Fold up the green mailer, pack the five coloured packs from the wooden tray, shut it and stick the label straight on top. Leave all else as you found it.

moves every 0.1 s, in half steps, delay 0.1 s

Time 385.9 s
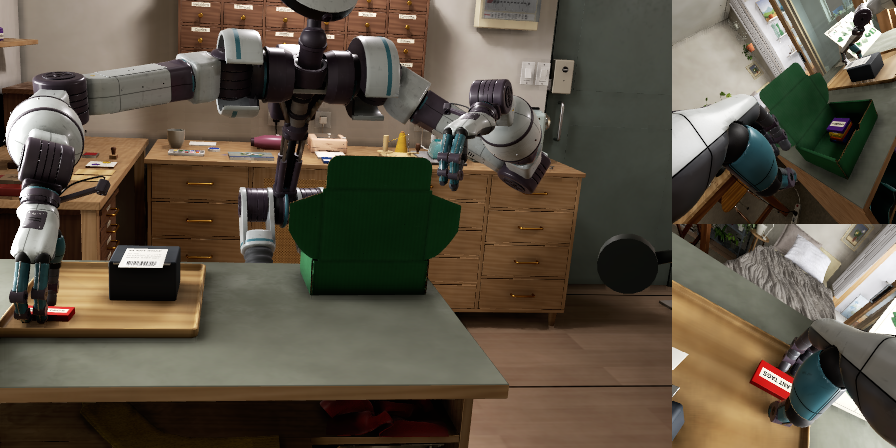C514 R385620556500600500505500400049t521520653i530587655m506593654e348548690 L568575659485594469540534585030t521467653i530417655m506416654e638587784

Rt500505500i500495500m500495500
R500502500t500505500i500495500m500496500
Rt500505500i500495500m500496500
Rt500505500i500495500m500496500
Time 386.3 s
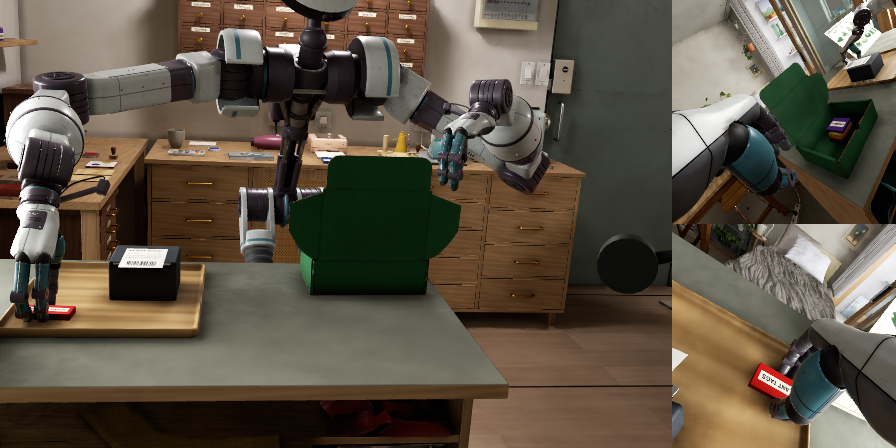C514 R385620556500600500505500400040t521524654i530583655m506587654e348548690 L568575659485594469540534585030t521467653i530417655m506416654e638587784

Rt500501500i500499500m500496500
Rm500496500
Rm500496500
Rm500499500
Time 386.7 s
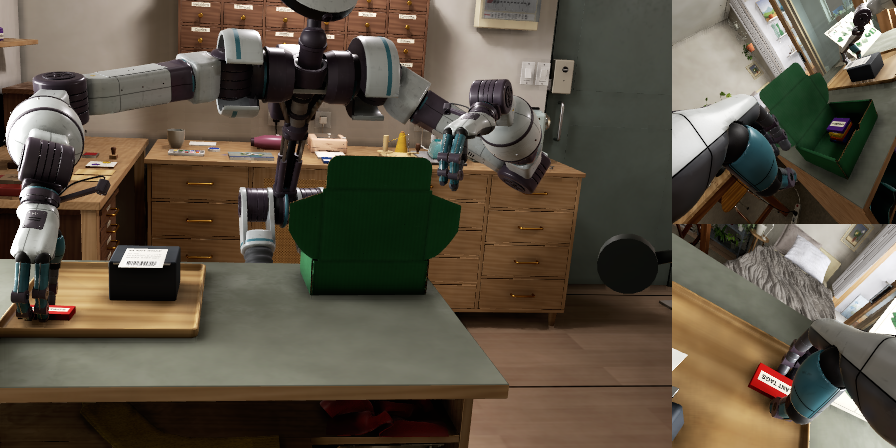C514 R385620556500600500505500400038t521524654i530582655m506583654e348548690 L568575659485594469540534585030t521467653i530417655m506416654e638587784

Rt500508499i500495499
Rt501514498i500491498m500498499
Rt501518497i500489497m500496499
Rt501516497m500496498
Rt501516497i500488497m500495498
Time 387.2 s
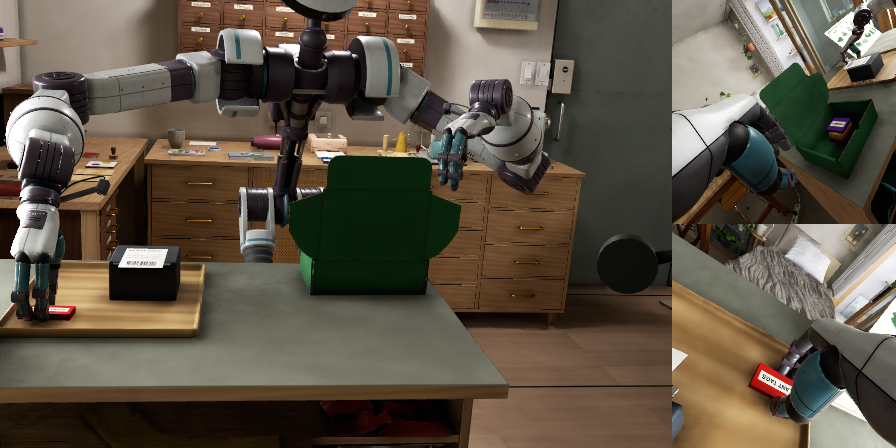C514 R385620556500600500505500400035t521527653i530582655m506583654e348548690 L568575659485594469540534585030t521467653i530417655m506416654e638587784

R500494500
R500478500
R498458500
R498442500
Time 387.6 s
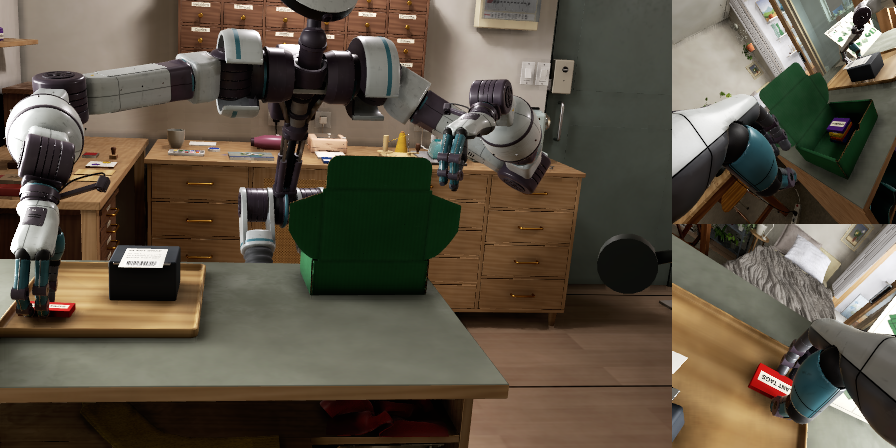C514 R385616556500600500505500400035t521526654i530581655m506583654e348547691 L568576658485594469540534585030t521467653i530417655m506416654e638587784

R500444502
R502456500
R502474498
hold
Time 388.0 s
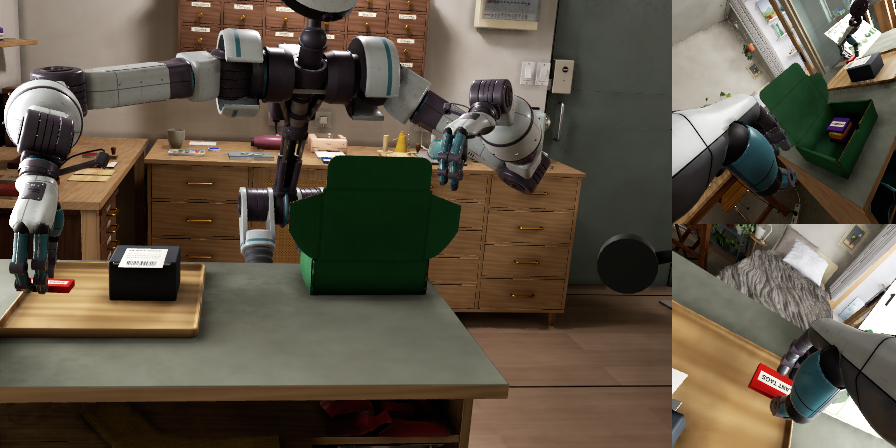C514 R385607556500600500505500400035t521526654i530581655m506583654e347544691 L569575659485594469540534585030t521467653i530417655m506416654e638587784

hold
hold
hold
R502480502500494500500
R505458503500486500500e496480501
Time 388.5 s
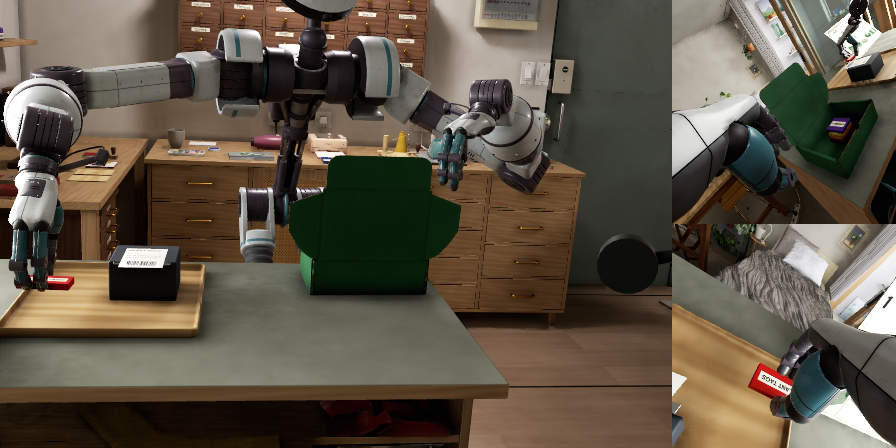C514 R385607556500600500506500400035t521526654i530581655m506583654e347544691 L568575658485594469540534585030t521467653i530417655m506416654e638587784

R510438508500478500500
R523434520500472500500
R547454539500468500500
R571478556500466500500t503517497
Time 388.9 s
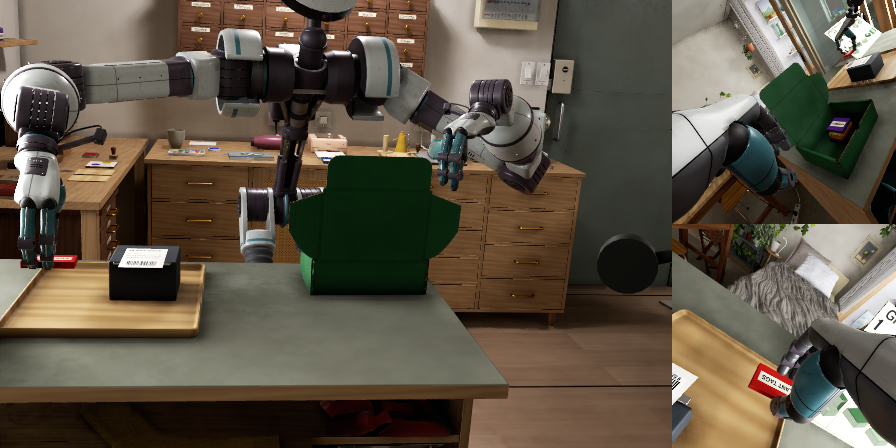C514 R389595559499600500522500402035t521526654i530581655m506583654e344540693 L568575658485594469540534585030t521467653i530417655m506416654e638587784

R588498565502464500500
R590502567502464500500e485500517
R588504567502464500500e488496513
R586504565502464498500
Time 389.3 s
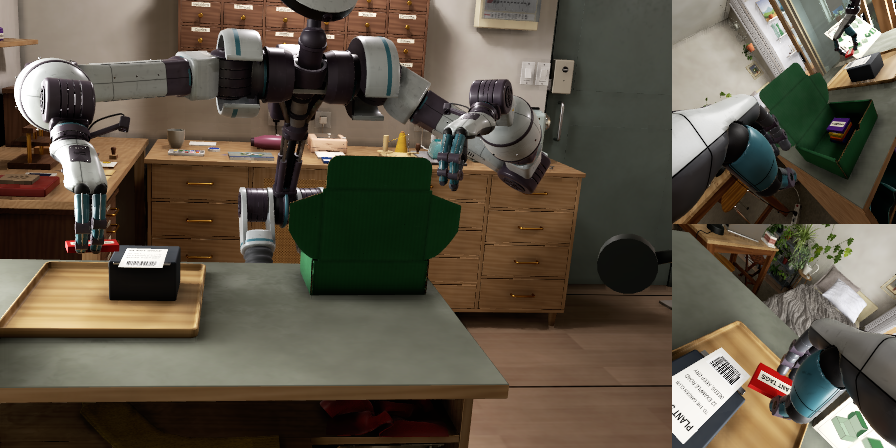C514 R406594572499600499546500411035t522526654i530581655m506582654e341540696 L568575658485594469540534585030t521467653i530417655m506416654e638587784

R588504567502464498500
R590504567502466500500
R592504566502466500500
R590502567502464500500e510502490
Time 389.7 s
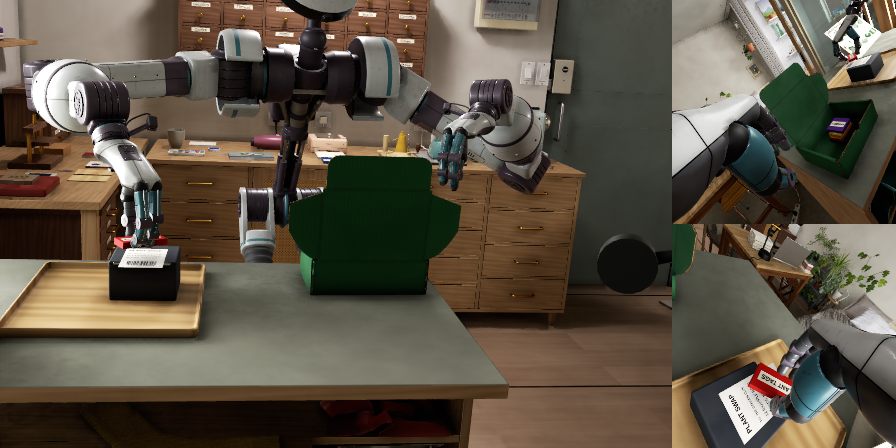C514 R424594586499600499566500425035t522526654i530581655m506582654e341541697 L568575658485594469540534585030t521467653i530417655m506416654e638587783

R590502567503464497500e510500490
R592500566502466498500e512502487
R596506565502466500500e522510477
R601504562502464500500e530508469
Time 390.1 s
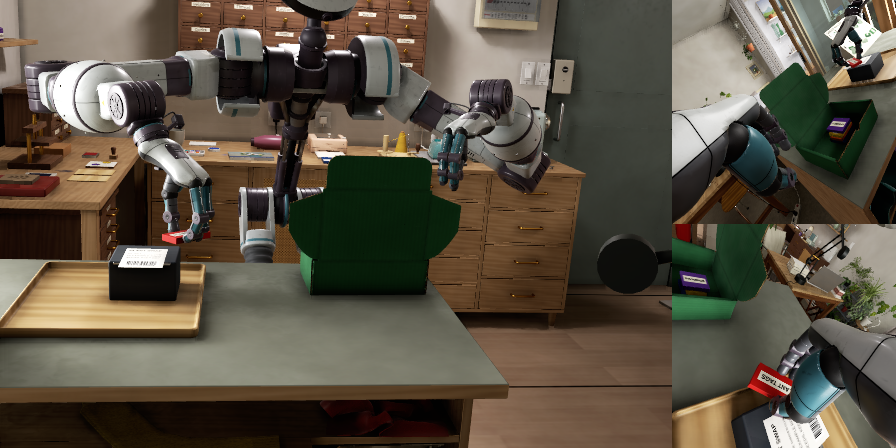C514 R443595599499600499583500444035t522526654i530581655m506582654e343542694 L568576659485594469540534585030t521467653i530417655m506416654e638587784

R602504556502464500500e537508463
R601506552502464500500e543512460
R601504544502464500500e548512457
R602504537502464500500
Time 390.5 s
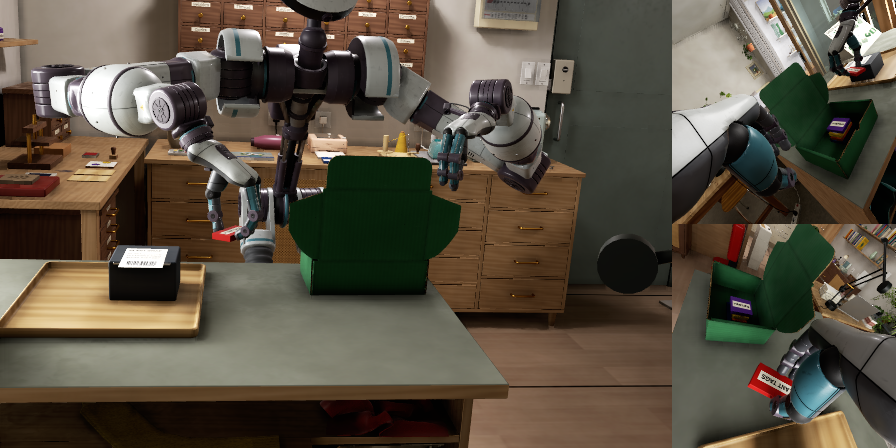C514 R463596611499600499594501466035t522526654i530581655m506582654e352544686 L569575658485594469540534585030t521467653i530417655m506416654e638587784

R605502531502466500500
R608502528502466500500
R608500528502466500500e580508446
R609502530500466498500e581506450
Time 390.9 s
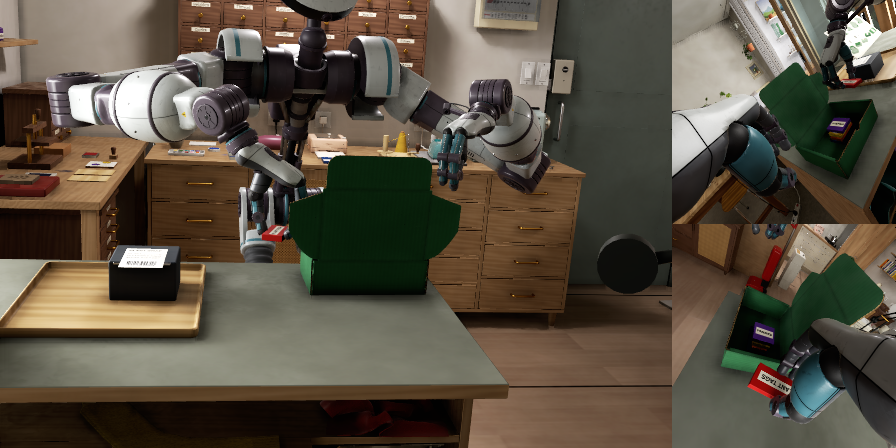C514 R485596617499600500600501491035t522526654i530581655m506582654e367547675 L568575658486594469540534585030t521467653i530417655m506416654e638587784

R610500527500466498500e586510453
R610504525500468500500t501517497m500496499e594514453
R599506522500476500500e586510461
R583512517500486500500e570510473
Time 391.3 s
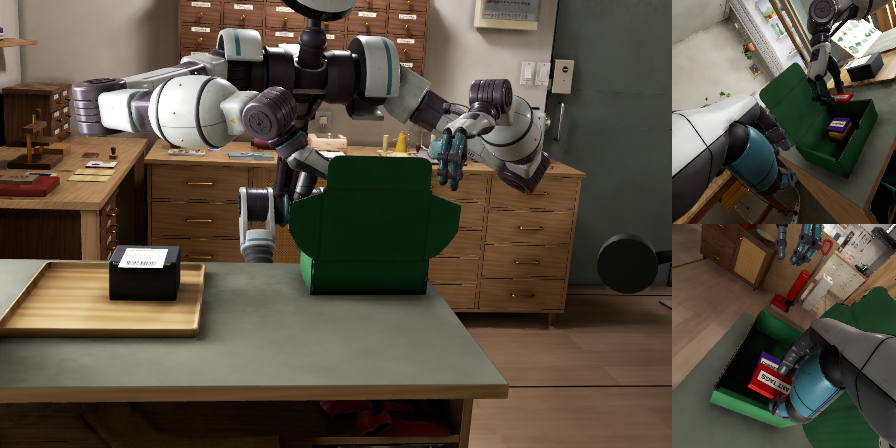C514 R508597623499600499599501514035t522526654i530581655m506582654e385549666 L568576659486594469540534585030t521467653i530417655m506416654e638587783

R559512510e550508483
R540512506e534508489
R519508504e515504495
R509504502
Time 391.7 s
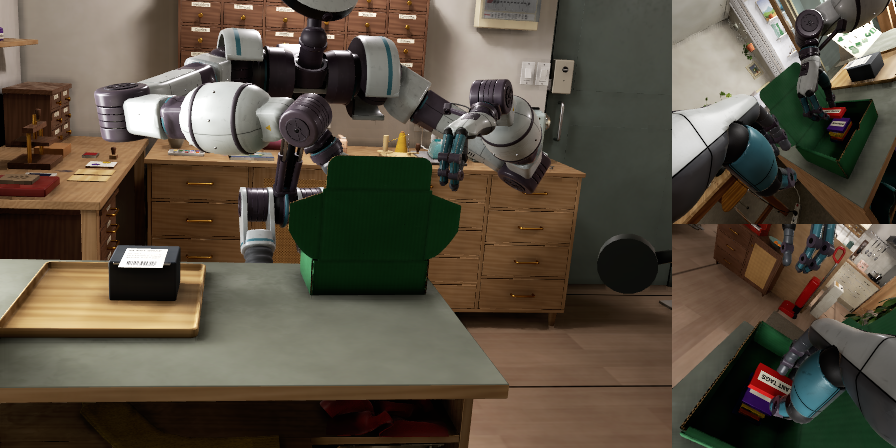C514 R519599625499600500598501518035t521527654i530581655m506583654e393550663 L568576659485594469540534585030t521467653i530417655m506416654e638587784

hold
hold
R496516501
R494530499500498500500
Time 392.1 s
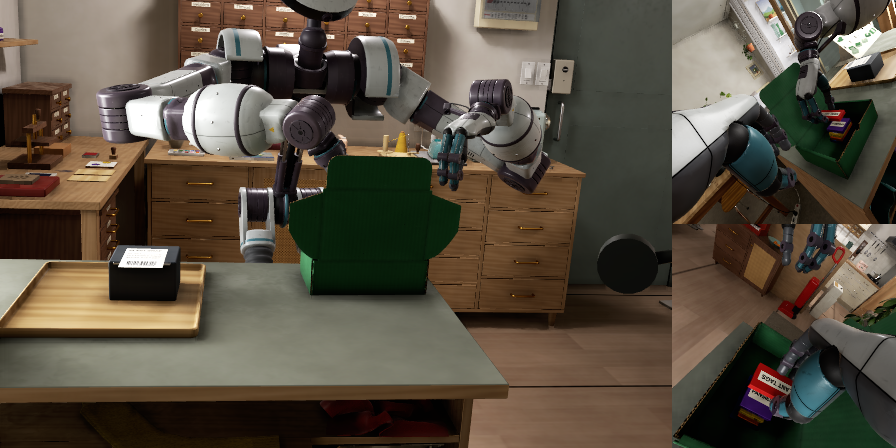C514 R520599625500600499598500518035t521527654i530581655m506583654e393551663 L568575658485594469540534585030t521467653i530417655m506416654e638587784

R494540499
R498536498
R500530500
R500522500
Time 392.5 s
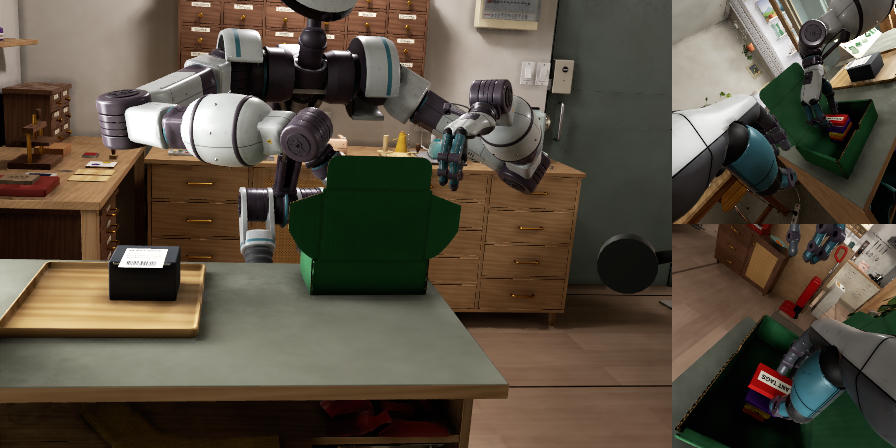C514 R519607625500600500598500519035t521527654i530581655m506583654e393555664 L568576658485594469540534585030t521467653i530417655m506416654e638587784

hold
R500504500
hold
hold
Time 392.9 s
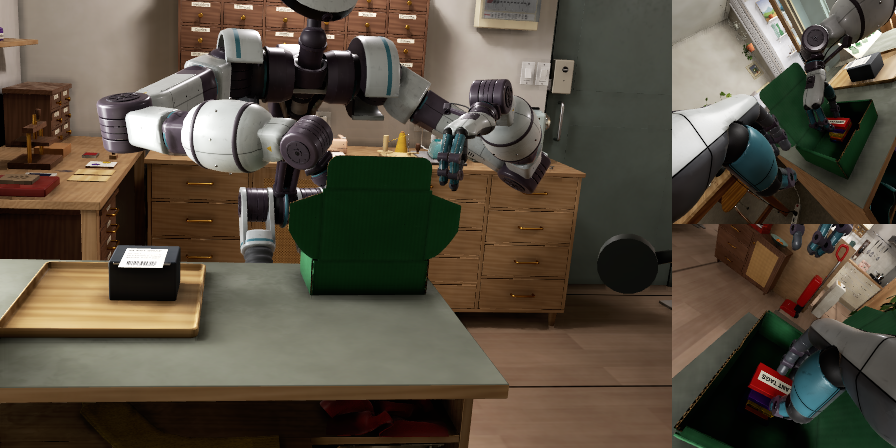C514 R519609625500600499598501519035t521526654i530581655m506583654e393555664 L568575658485594469540534585030t521467653i530417655m506416654e638587784

Rt501512498i499491498m500496499
Rt500504500i500497500m500499500
Rt500499500i500501500m500501500
hold
Ri500501500m500501500
Rt500499500i500501500m500501500
Rt500497500i500503500m500503500
Rt500494499i500509499m500507500
Rt500493499i500512499m500510500
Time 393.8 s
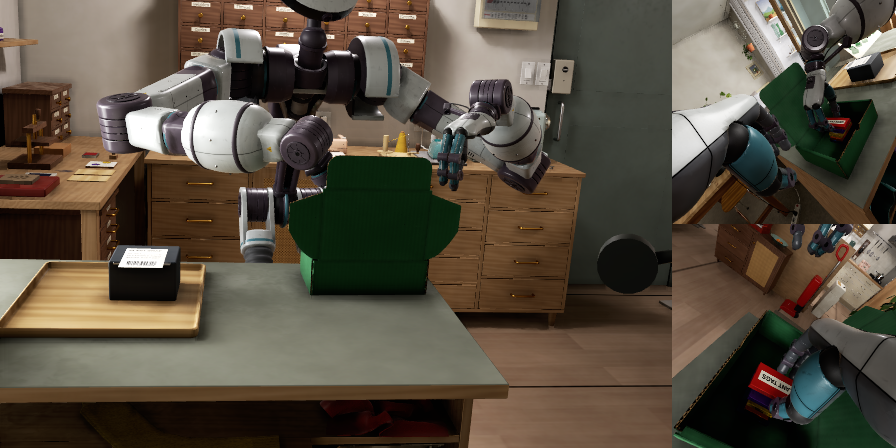C514 R519609625500600500598501519042t521523654i530585655m506586654e393555664 L568575658485594469540534585030t521467653i530417655m506416654e638587784

Ri500511500m500510500
Rt501498500i500506500
Rt501501500
hold
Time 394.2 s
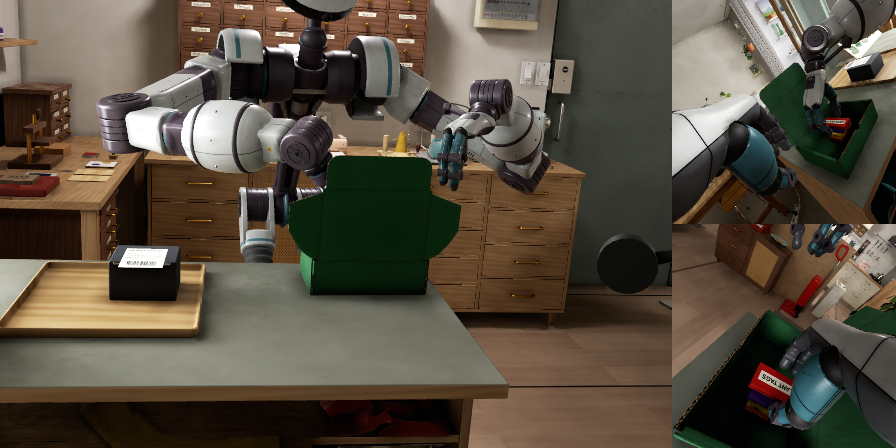C514 R519609625500600499598501519059t521518653i530597655m506597654e393555664 L568575658485594469540534585030t521467653i530417655m506416654e638587784

hold
R500496500
R500480500
R498458500e495476497
R490436502502502498500e485466499
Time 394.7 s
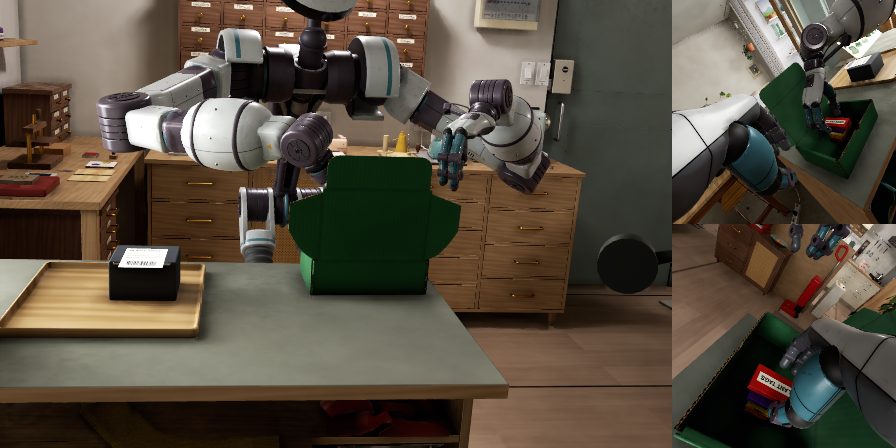C514 R519605625500600500598500519058t522519653i530597655m506597654e392553664 L568576658485594469540534585030t521467653i530417655m506416654e638587784

R477426505505506497500e474466504
R451444502513514493500
R427470493520522490500
R412490488526526486500
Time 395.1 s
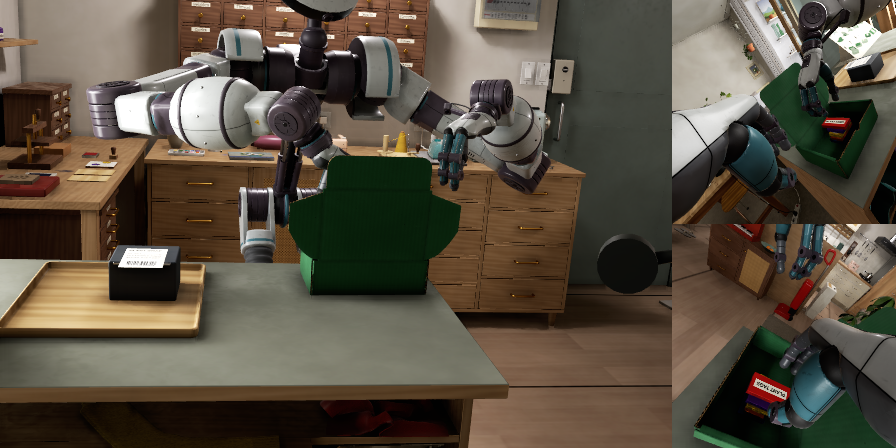C514 R510594625504600507599495509058t522519653i530597655m506597654e383550667 L569575659485594469540534585030t521467653i530417655m506416654e638587784

R407490487525526484500e414512545
R406492490523526485500e414506549
R408490489524526487500e421506550 L500498498
R412490490526526486500e429506550 L489486488502494500500
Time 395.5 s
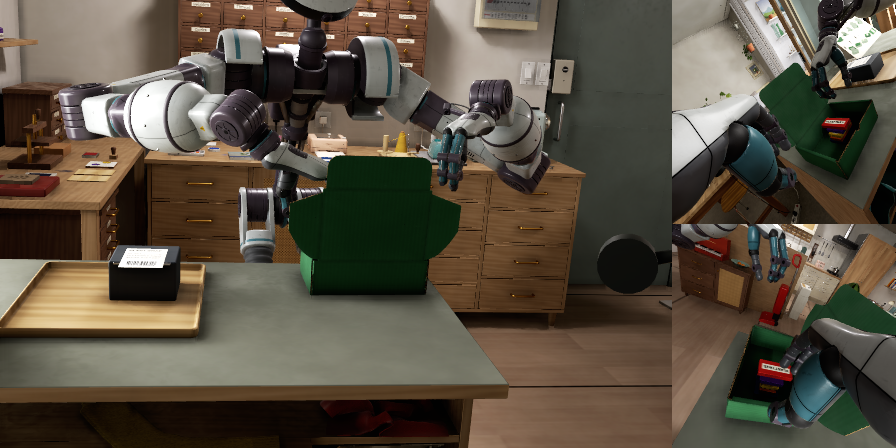C514 R492591623518596521598484489058t522519653i530597655m506597654e365552677 L568575658485594469540534585030t521467653i530417655m506416654e638587783

R415490487526526486500e435506549 L476472472504488499500
R427490483524524487500e446504542 L458452456508482498500
R440494480524524487500e459506536 L445442442510478498500
R457494479524526487500e467504529 L437430434510474498500
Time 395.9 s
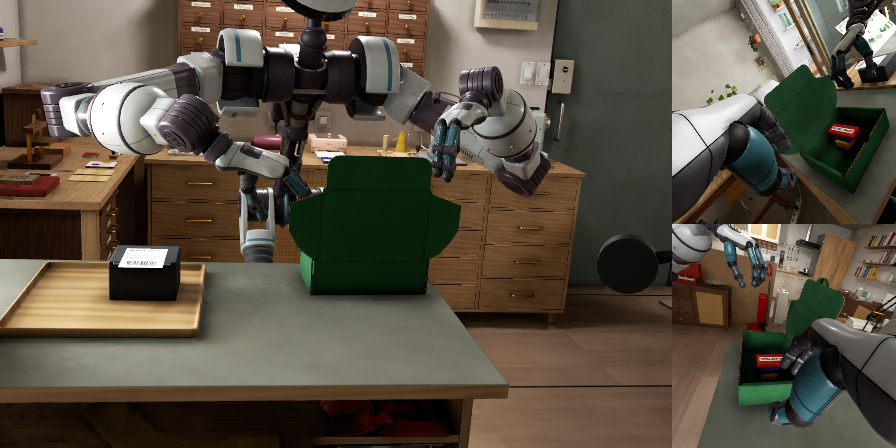C514 R477589621532589533593479469058t522519653i530597655m506597654e354553686 L561567651489595472530530590030t521467653i530417655m506416654e633586765

R467494479524526487500 L436424430510472498500
R475496481524526487500 L436426430512472497500
R481494478523526485500 L435426428512472497500
R483498477524526487500 L433434426510472498500
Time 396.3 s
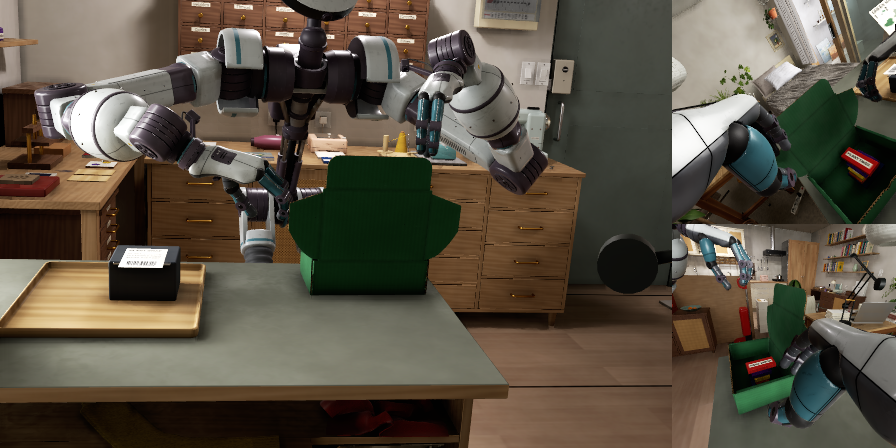C514 R472587617547579540583477449058t522519653i530597655m506597654e349554690 L548552637494598479512522597030t521467653i530417655m506416654e620576735

R487498476524526487500 L432444423509472496500
R493496475522526487500 L436460420509472496500
R495496475521526485500 L441476415507474496500
R495496477523526485500 L444492418508478498500
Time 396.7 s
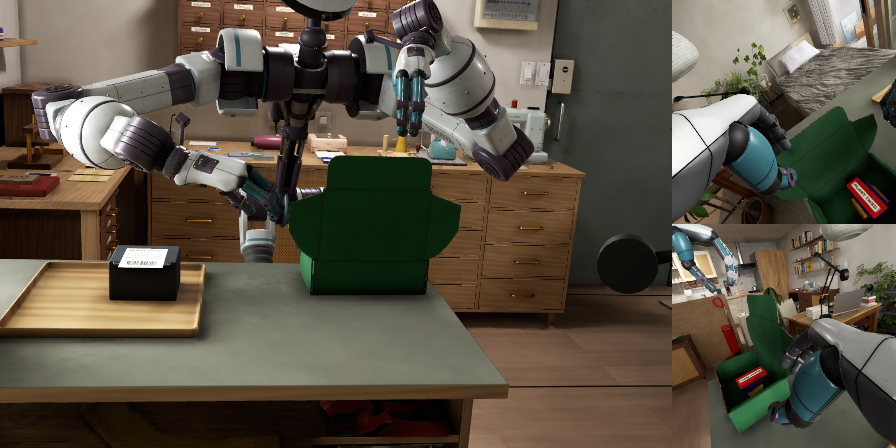C514 R471586612561567542570480431058t522519653i530597655m506597654e347556693 L535543621499599485494515599030t521467653i530417655m506416654e603564713

R497496476524526487500e486498513 L447500425506480499500
R497492476524526487500 L456502440503484497500
R497494476522528487500 L470502457502490498500
R497496478522528487500 L487500478500494500500
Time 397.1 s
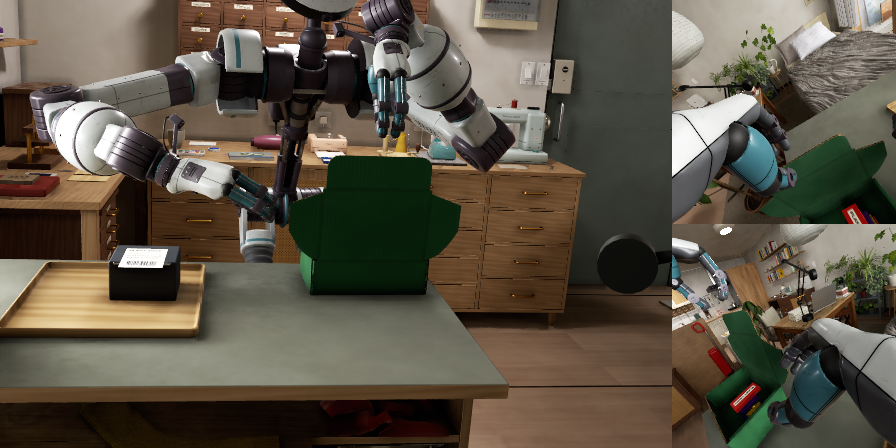C514 R470584606575553540554487417058t522519653i530597655m506597654e345556695 L526543608502599490483510598030t521467653i530417655m506416654e590559703

R500494480521526485500
R500496480523526485500
R498498480524526487500
R495496478522526487500
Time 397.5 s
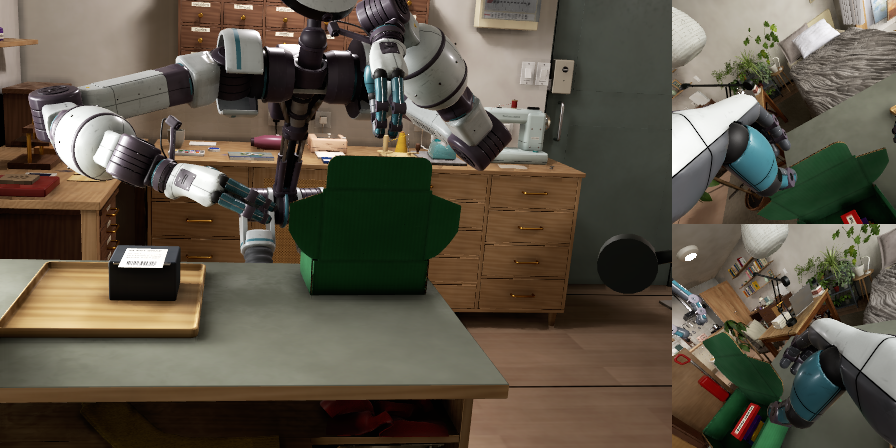C514 R471583602586539533536497407058t522519653i530597655m506597654e343556697 L526543607502599490481510598030t521467653i530417655m506416654e589559702

R498496480522526487500
R501496484518522490500e493500508
R501496485514516491500 L500500500
R500498490509510494500
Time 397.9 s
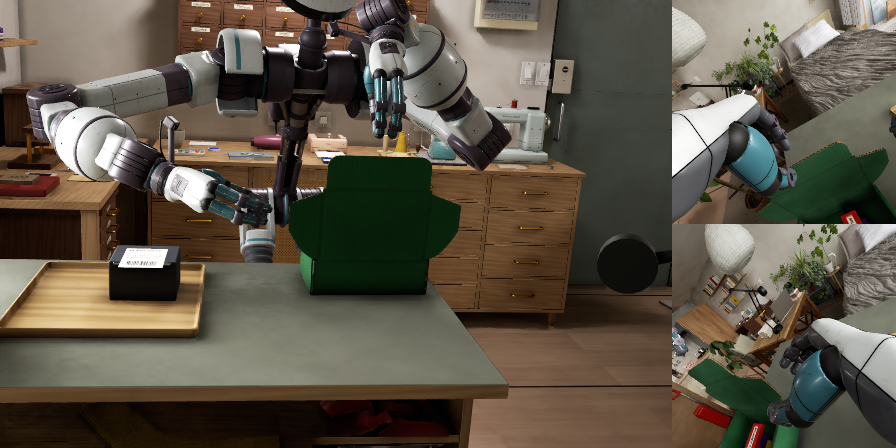C514 R470581597593528523522508403058t522519653i530597655m506597654e342556699 L526543607502599490482511598030t521467653i530417655m506416654e589559702

R499498494505508497500
hold
R500500500
hold
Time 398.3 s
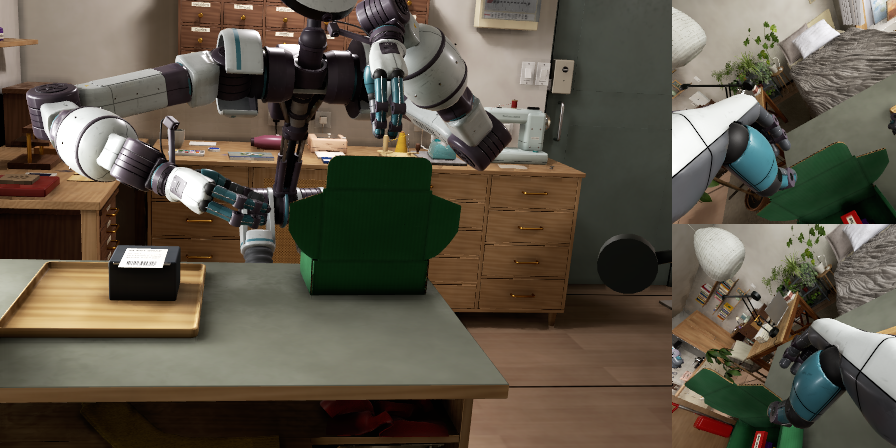C514 R470581597594526521519510402058t522519653i530597655m506597654e342556699 L526543607502599490482511598030t521467653i530417655m506416654e589559702

hold
Rt500502500i500498500m500498500 L500516498
Rt500505500i500495500m500495500 L499534496e508516509
Rt500505500 L501548494
Rt500504500i500495500m500495500 L503550493498500498500
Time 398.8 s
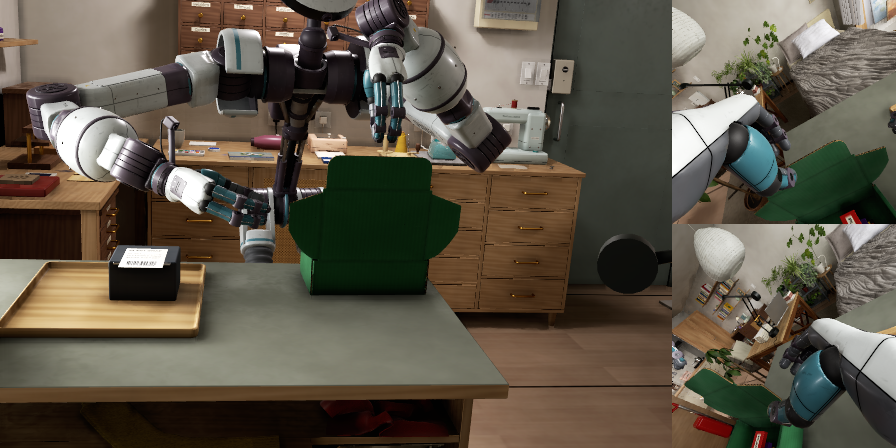C514 R470581597594526521519510402052t522521653i530594655m506594654e342556699 L526548607502599490482511598030t521467653i530417655m506416654e590561703

Rt500504500i500495500m500495500 L500550492
Ri500495500m500495500 L501548494
Rt500503500m500497500 L501540496
Rt499503500 L502530498
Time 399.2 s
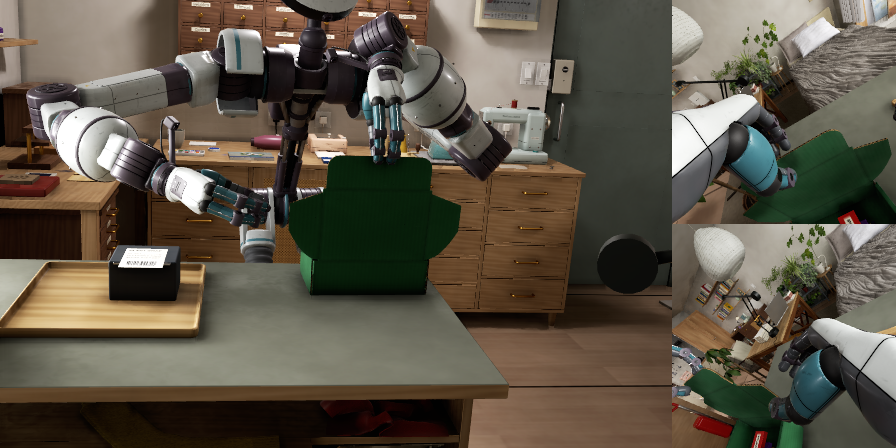C514 R470581596594526521519510402042t522526653i530588655m506588654e342556699 L526558605502599489482512598030t521467653i530417655m506416654e591567706

Rt500505499i500496499m500498499 L502516498
Rt499500500i499500500m500499500
Rt500499500i500499500 L500500500
Rt500505500i500497500m500498500
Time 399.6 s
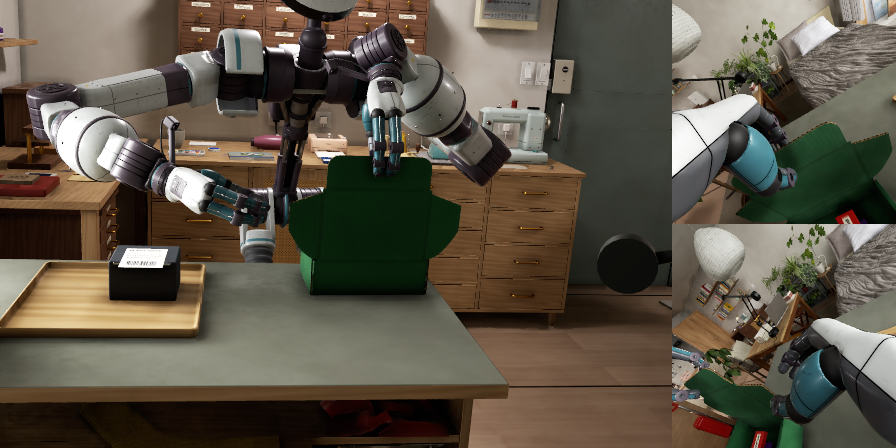C514 R470581596594526521519510402038t521528653i529586654m506586654e342556699 L526561605502599489482512598030t521467653i530417655m506416654e591569706

Rt500500501i500501500m500501500 Lt500497500i500502500m500501500
Rt500500501 Lt500494500i500505500m500504500
hold
Lt500495500i500505500m500504500
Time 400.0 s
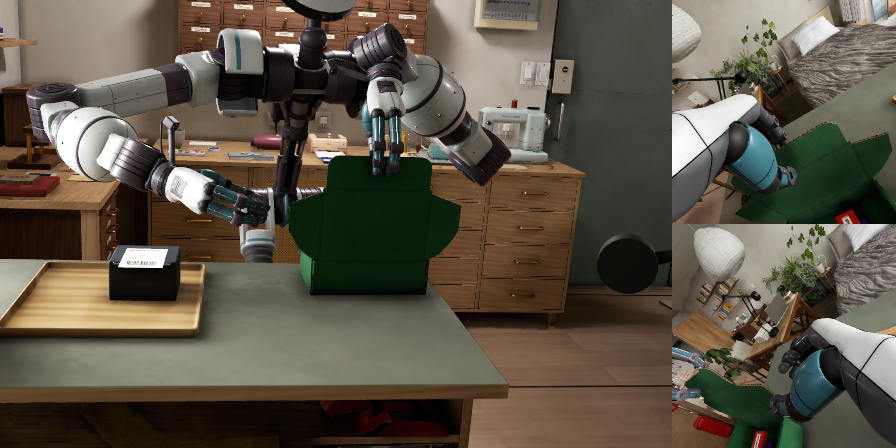C514 R470581596594526521519510402038t521528654i529587654m506587654e342556699 L526561605502599488482512598022t521462653i530421655m506419654e591569706

Lt500496500i500505500m500504500
Lt500496500i500505500m500504500
Lt500496500i500505500m500505500
Lt500496500i500505500m500505500
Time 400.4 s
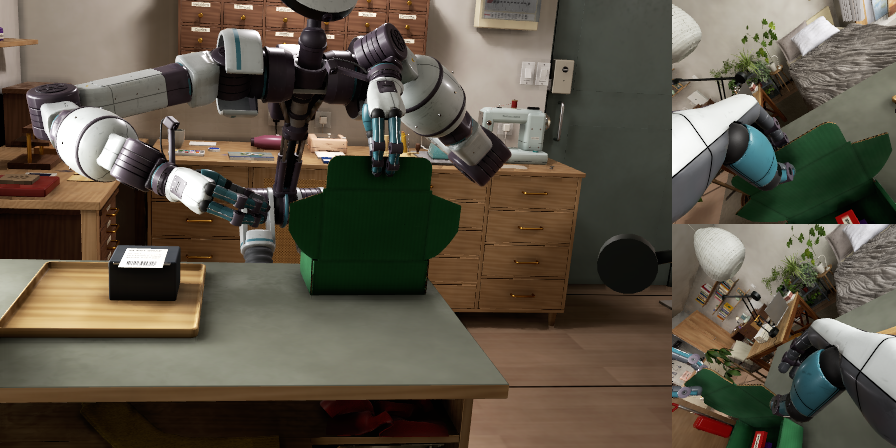C514 R470581596594526521519510402038t521528654i529587654m506587654e342556699 L526561605502599488482512598012t522458653i530426655m506424654e591569706

Lt500496500i500505500m500505500
Lt500496500i500506500m500505500
Lt500496500i500506500m500505500
Lt500496500m500505500
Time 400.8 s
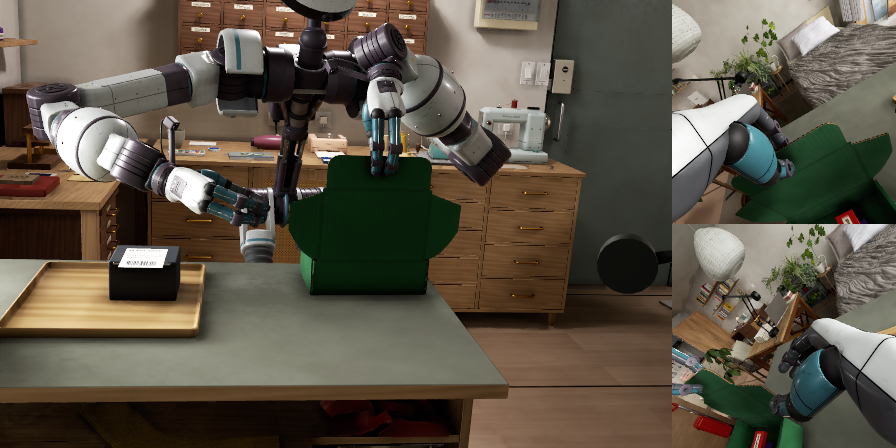C514 R470581596594526521519510402038t521528654i529587654m506587654e342556699 L526561605502599488482512598002t522454653i530432655m506430654e591569706

Lt499500500i499501499m500505500
Lt500493498i499506498m500501499
Lt502479492i499515494m500504497
L500500502t504467485i499522490m500508495
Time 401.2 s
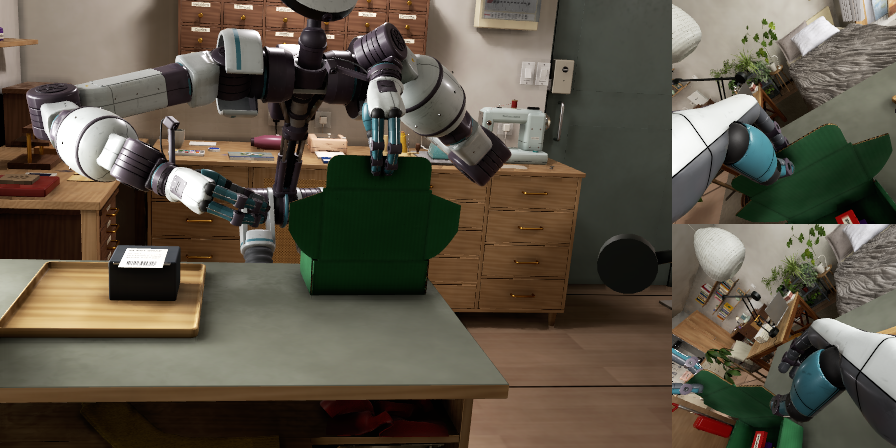C514 R470581596594526521519510402038t521528654i529587654m506587654e342556699 L526561605502599489482512598000t522453653i530434655m506433654e591569706

L501500504496500501500t504465483i499524488m501510494
L501498506494500499500t504466484i498525488m501510495
L499498506489500498500
L498500511481500496500
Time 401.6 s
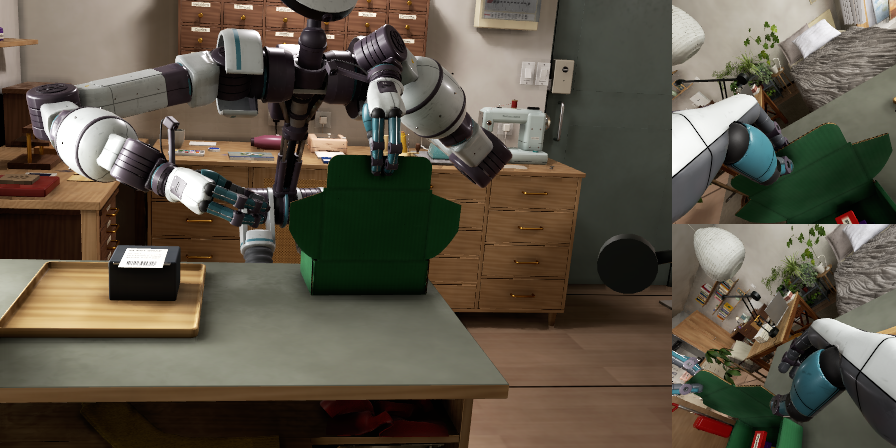C514 R470581596594526521519510402038t521528654i529587654m506587654e342556699 L526561606503599484482516597000t522451653i531434655m506433654e592570707

L497504515472500494500
L496504519466500493500e534532536
L496504521461500492500e536534541
L497508523461502492500
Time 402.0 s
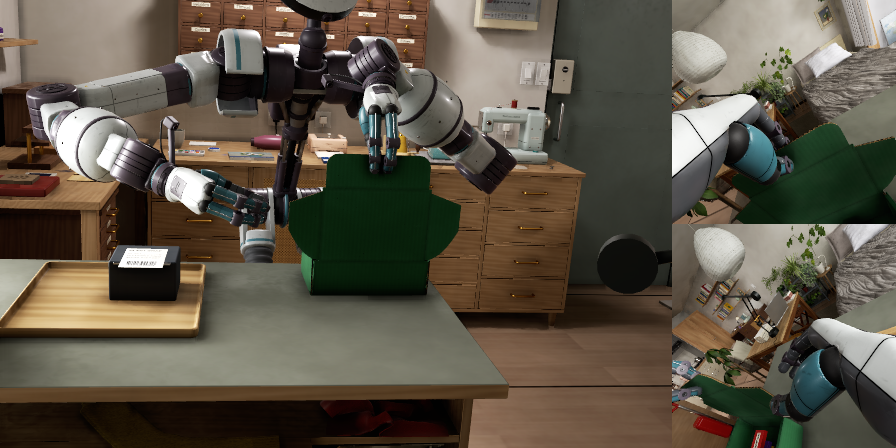C514 R470581596594526521519510402038t521528654i529587654m506587654e342556699 L526561608507592463482538591000t522451653i531434655m506433654e598576714

L494510522461502492500
L496512521461500492500
L496514521459500492500
L498518519459500492500e523546548
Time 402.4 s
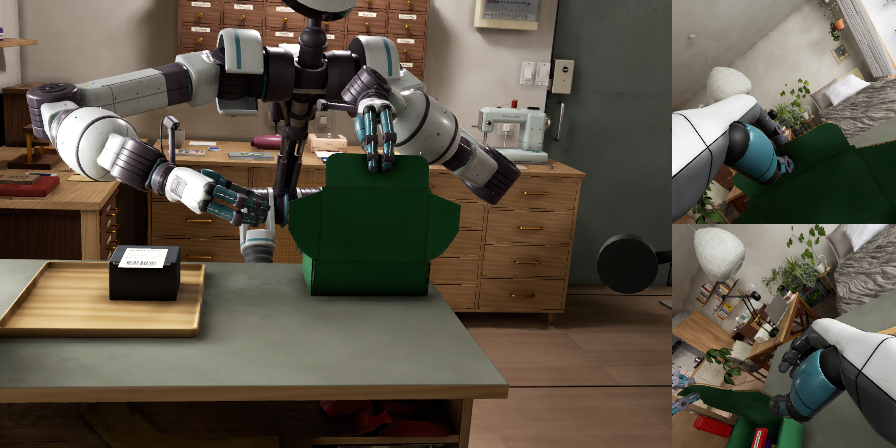C514 R470581597594526521519510402038t521528654i529587654m506587654e342556699 L525562612512578439485562577000t522451653i531434655m506432654e603585723

L497520517461500492500
L497524515461500492500
L497526513461500492500
L496530511461500492500
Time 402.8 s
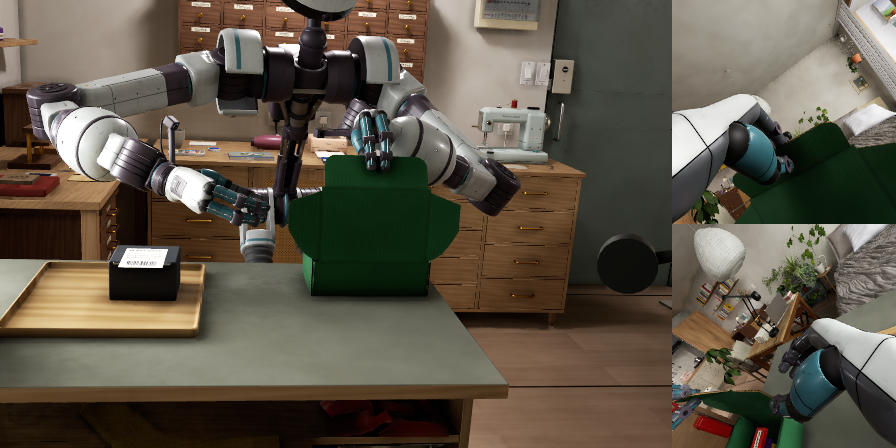C514 R470581597594526521519510402038t521528654i529587654m506587654e342556699 L525563615515559420489581558000t522450652i531434655m506432654e605595732

L498532509466500493500t504468485m500512494e503544544
L497534507470500492500e502536538
L499534504474500493500
L498534500481500496500
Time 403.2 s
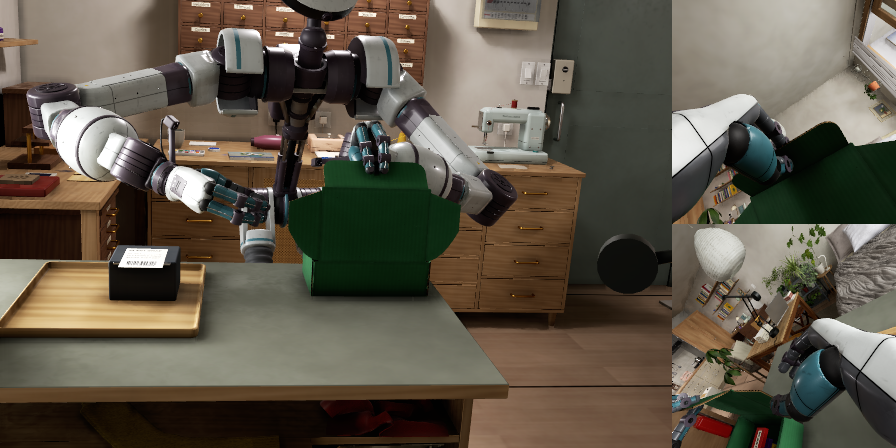C514 R470581597594526521519510402038t521528654i529587654m506587654e342556699 L524566618517538409493592538000t522450652i531434655m505432654e606602740

L498534498485500497500
L499530496489500496500
L499526496
L499518494
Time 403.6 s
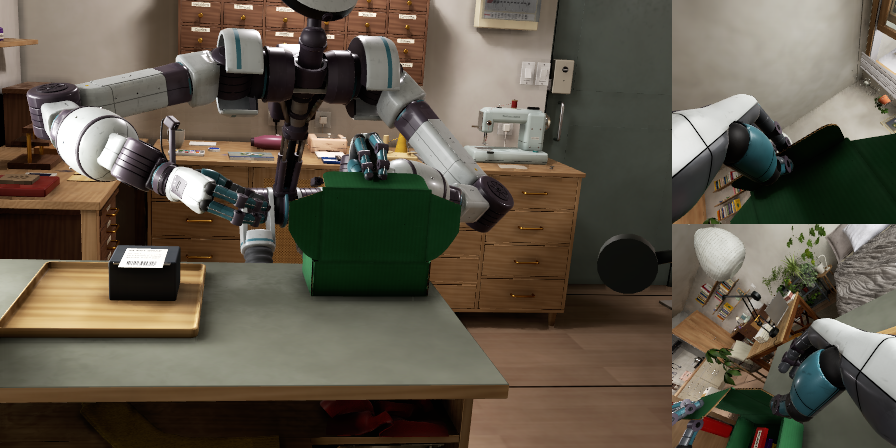C514 R471581597594526521519510402038t521528654i529587654m506587654e342556699 L524570618518529406495596529000t522450652i531434655m505433654e605606743

L499514494502500500500
hold
hold
L496516499t503475490i497520491m501509496
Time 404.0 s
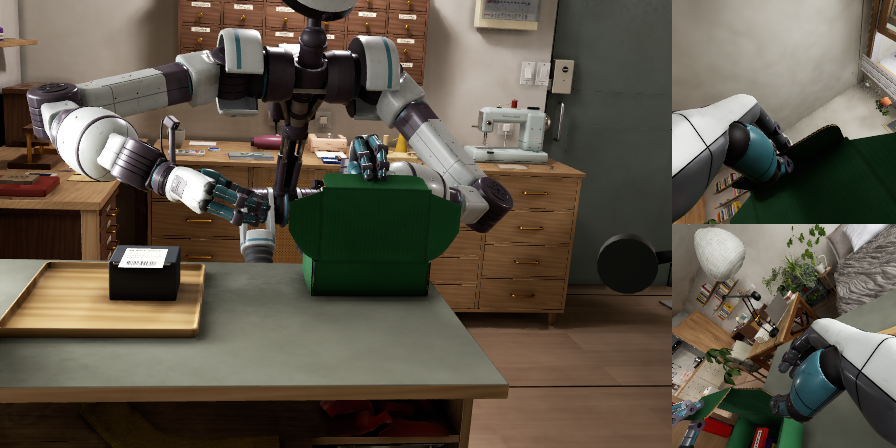C514 R471581597594526521519510402038t521528654i529587654m506587654e342556699 L524570618517529406495596528000t522450652i531434655m505433654e605607743

L493518504t501491498i499507498m501503499
L493524504504500501500t501500500i501500500m500499500
L497526503506500501500t502500500i504499500
L498530502508500500500t501500499e501502504
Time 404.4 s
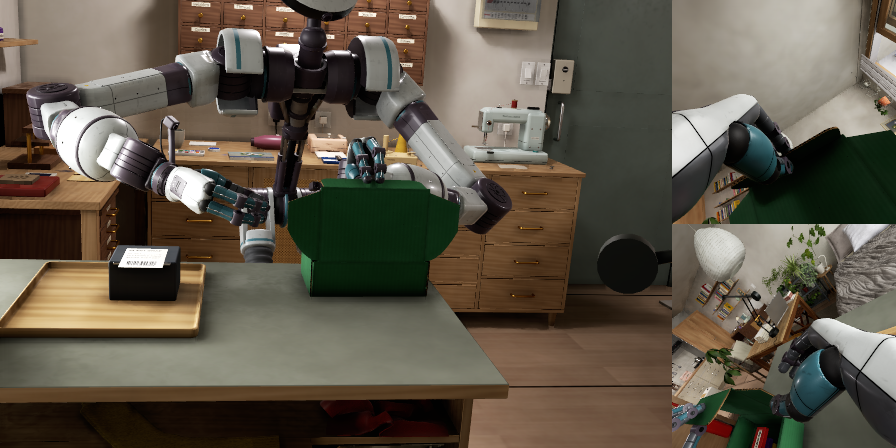C514 R470581597594526521519510402038t521528654i529587654m506587654e342556699 L523573620517530406494595530002t521452653i531430656m505430655e604608745

L500530502508498500500t500500499i501501499m500500499e503502503
L500530500t500502499i501500499m500499499
L500528498509500502500t500506499i501495498m500497498
L501524496509500502500t500510499i500492498m501494498
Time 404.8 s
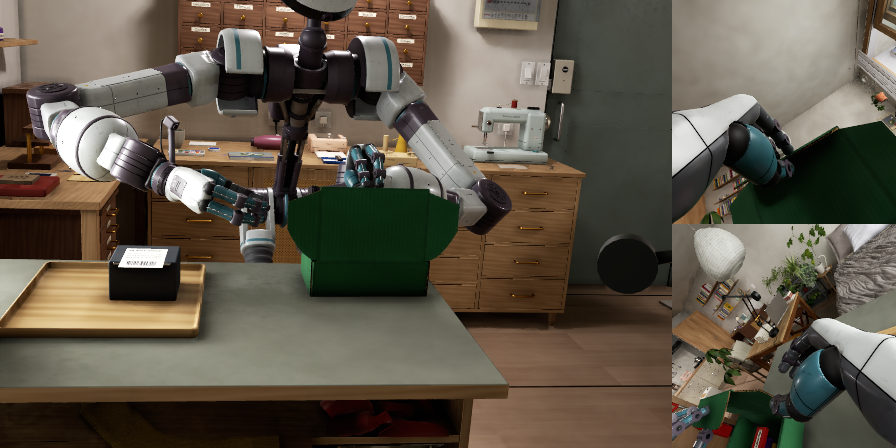C514 R470581597594526521519510402038t521528654i529587654m506587654e342556699 L523577621517533407494594533013t521457653i532424656m504423655e604609746

L501518496509500502500t501514500i499491497m501492498
Lt500510501i499491498m502493499
L501508496t500504501i498495498m502496499
hold
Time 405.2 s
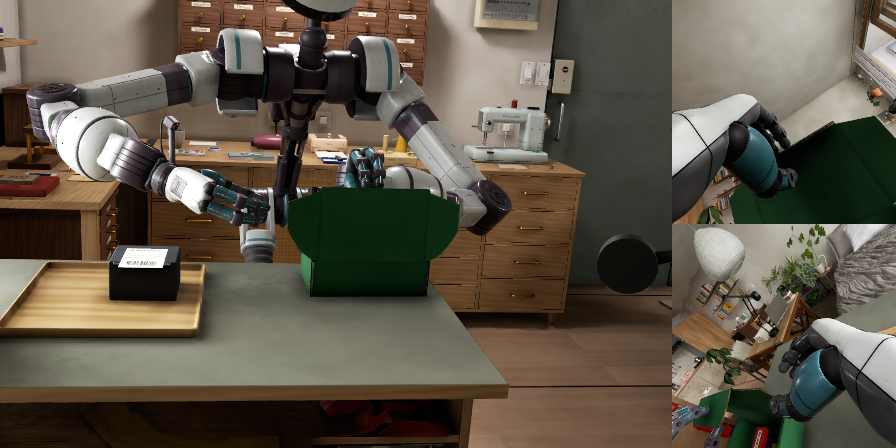C514 R470581597594526521519510402038t521528654i529587654m506587654e342556699 L523578621517536408494593535037t521469653i531412653m506412654e604609746

Lt500498500i498502500m501502499
Li499503500m501504499
L501498496i499504501m501505500
L501482496508500500500i500505501m500506500
